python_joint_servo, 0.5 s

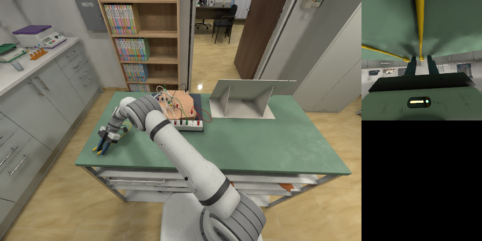R joints -45 65 67 57 74 49, 391 581 15, -67 46 -58, -57 -82 0, 28. Torso joints 541. Base. Head 0 48. Camera 3 150 690, 67 0 -74, 0 -100 0
arm.servo_j([-0.781, 1.136, 1.172, 0.990, 1.292, 0.860])
arm.gripper.move(0.028)
torso.move(0.541)
base.move(0.000, 0.000, 0.000)
head.move(-0.001, 0.838)

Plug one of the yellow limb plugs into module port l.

arm.servo_j([-0.780, 1.136, 1.174, 0.990, 1.292, 0.858])
arm.gripper.move(0.000)
